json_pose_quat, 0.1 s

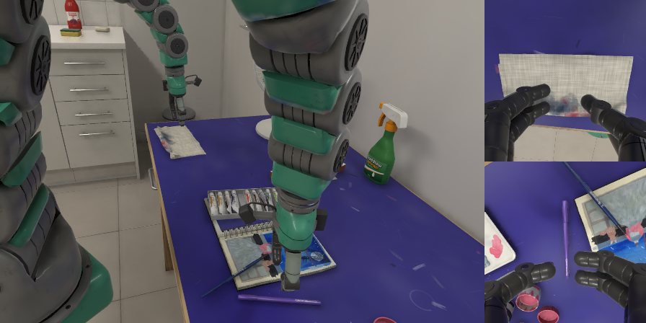R 340 -473 80, 1 0 -100, 81 59 1, 19, tips 0 -19 129, 12 17 131, -12 18 131. L 666 125 84, 6 -3 -100, -50 -87 0, 36, tips 0 27 145, 12 -26 146, -12 -26 146. Camera -11 -615 498, 71 50 -50, 60 -80 7
{"right": {"position": [0.340, -0.473, 0.080], "rotation": [0.003, 0.453, 0.891, 0.003], "gripper": 0.019, "thumb": [0.000, -0.019, 0.129], "index": [0.012, 0.017, 0.131], "middle": [-0.012, 0.018, 0.131]}, "left": {"position": [0.666, 0.125, 0.084], "rotation": [0.006, 0.966, -0.256, 0.031], "gripper": 0.036, "thumb": [0.000, 0.027, 0.145], "index": [0.012, -0.026, 0.146], "middle": [-0.012, -0.026, 0.146]}}

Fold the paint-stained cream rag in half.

{"left": {"position": [0.662, 0.127, 0.067], "rotation": [0.003, 0.965, -0.256, 0.049]}}
